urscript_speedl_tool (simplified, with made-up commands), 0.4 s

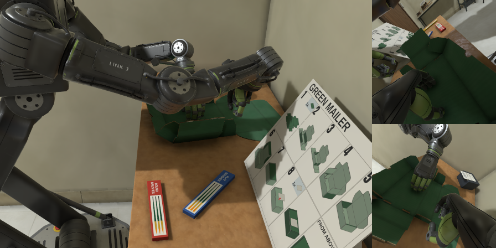R 156 534 935, -15 98 -14, -20 11 97, 14, tips 17 26 107, 17 67 108, 6 43 75, -10 40 66, -22 39 60. L 13 604 1052, 1 100 0, -29 0 96, 60, tips 15 -9 125, 21 -85 125, 4 -85 125, -12 -85 122, -28 -87 109. Base. Camera 1422, 1 52 85, 100 -2 0

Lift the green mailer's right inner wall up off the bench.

right: speedl(in_tool([-0.001, 0.001, 0.000, 0.00, 0.00, 0.00]), a=5)
right: rq_move(219)
right: set_thumb([0.000, 0.000, 0.000])
right: set_index([0.000, 0.000, 0.000])
right: set_middle([0.000, 0.000, 0.000])
right: set_ring([0.000, 0.000, 0.000])
right: set_little([0.000, 0.000, 0.000])
left: speedl(in_tool([-0.002, 0.001, -0.029, 0.00, 0.00, 0.00]), a=5)
left: rq_move(59)
left: set_thumb([-0.002, 0.026, 0.000])
left: set_index([-0.003, -0.027, 0.000])
left: set_middle([-0.001, -0.028, -0.001])
left: set_ring([0.000, -0.023, 0.002])
left: set_little([0.000, -0.020, -0.006])
set_base([0.000, 0.000, 0.000])
